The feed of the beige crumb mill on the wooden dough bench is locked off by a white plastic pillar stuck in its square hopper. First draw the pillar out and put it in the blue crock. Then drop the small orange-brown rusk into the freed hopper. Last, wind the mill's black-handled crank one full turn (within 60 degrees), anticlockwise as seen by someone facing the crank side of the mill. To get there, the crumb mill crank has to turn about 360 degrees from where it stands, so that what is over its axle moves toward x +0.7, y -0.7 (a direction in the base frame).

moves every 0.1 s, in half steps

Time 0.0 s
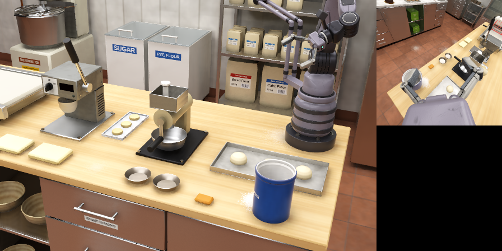C527 R578606579412542476458458580092

hold
R485506506499504498500
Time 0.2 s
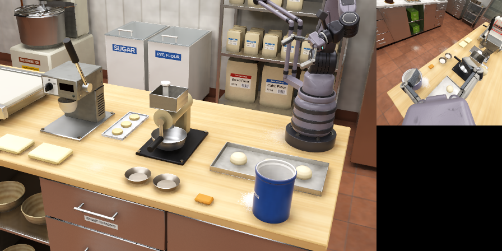C527 R578606579412542476458458580092

R463516516498510496496
R441526525498516494500
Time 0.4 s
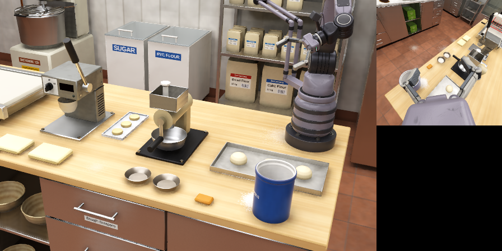C527 R573608581412543480461459583088

R423534533496520491492
R414538539493522490500
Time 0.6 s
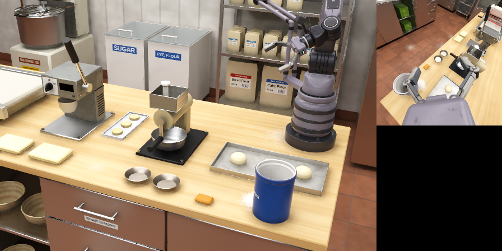C527 R564612585412546486467462586082

R412540544493524490490
R414540547493524490500
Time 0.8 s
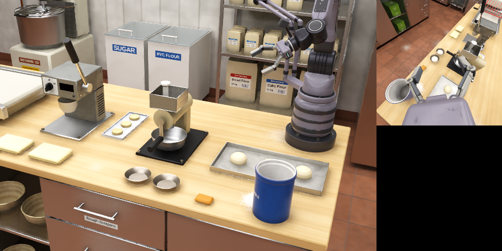C527 R554617590414550493473466590076

R414538547492524491491
R416536549491524493500
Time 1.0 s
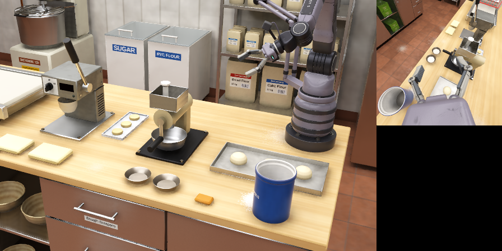C527 R544621596415553499481470593070

R418538552491524493492
R417538555488524492500
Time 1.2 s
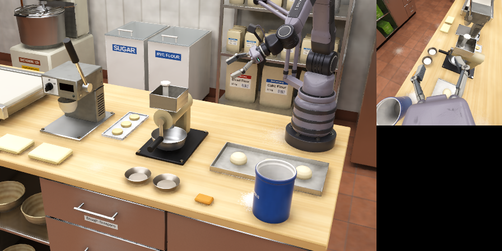C527 R535625602417555505489474596064

R418538557488524492496
R422536557487522495500
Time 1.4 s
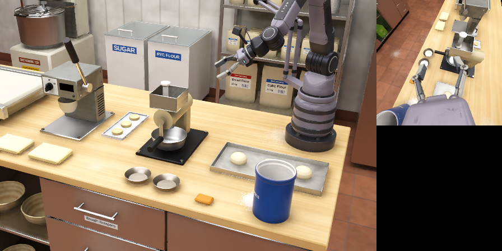C527 R526629608419558510497479598062

R421536560488522497500
R424536562488522497500
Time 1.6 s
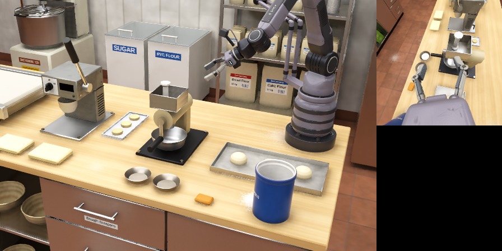C527 R517634615421560514505484599062

R425536564486522497500
R426536566484520498500
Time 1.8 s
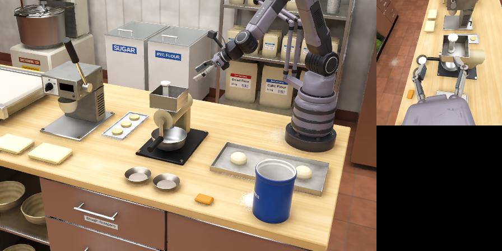C527 R508638622423561517513490599062

R429536569484520498500
R440532563487518499500
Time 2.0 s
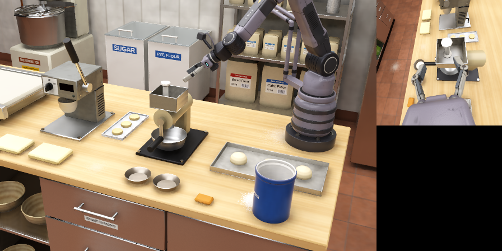C527 R501642630425563518520495598062

R450526552489514500500
R465518536494508501500
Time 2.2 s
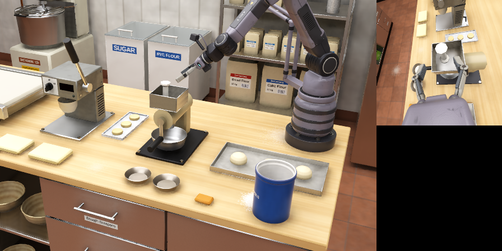C527 R496644635426564520525499597062

R484508518496504502500
R495502504
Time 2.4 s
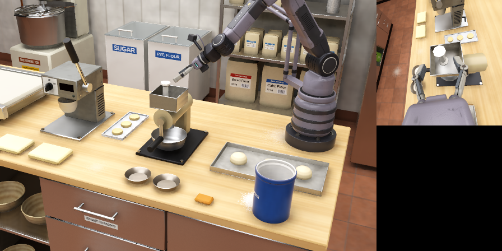C527 R495645636425564520526500597062

hold
hold
R498502501500500500497
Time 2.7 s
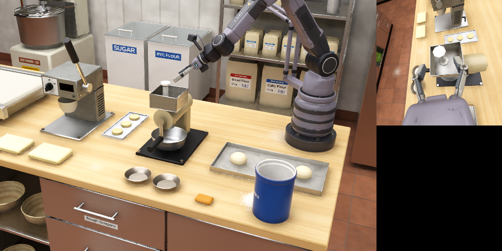C527 R494645636425564520526500597062

R484512504
R469522509500500500495
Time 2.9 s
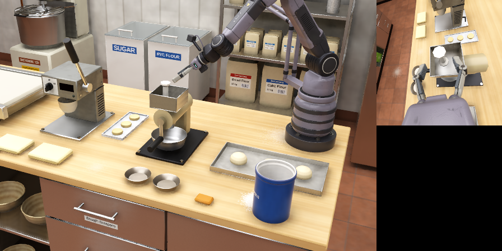C527 R493646637425564520526500597059

R459530511
R457532512
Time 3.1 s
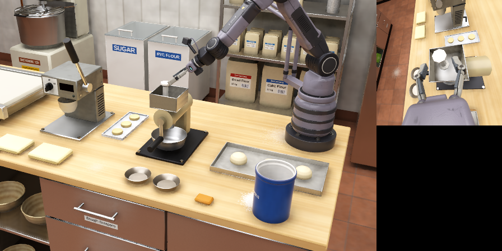C527 R488649638425564520526500597056

R462528512
R471520508
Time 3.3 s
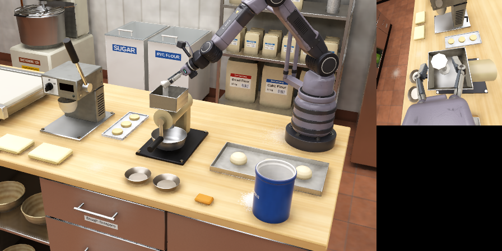C527 R484653639425564520526500597056

R484510504
hold
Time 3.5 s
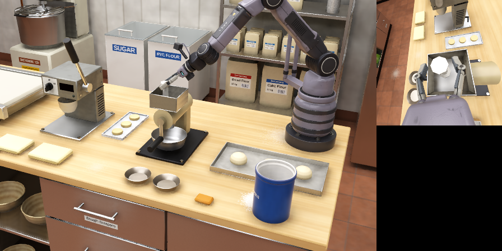C527 R482654640425564520526500597056

R500500500
R500500500500500500460
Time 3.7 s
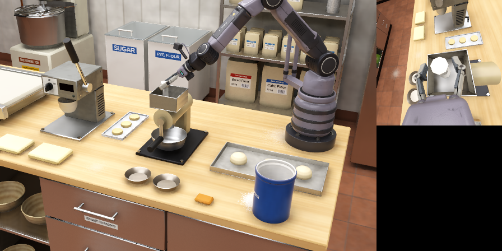C527 R482654640425564520526500597056

R500500500500500500460
R500500500500500500460
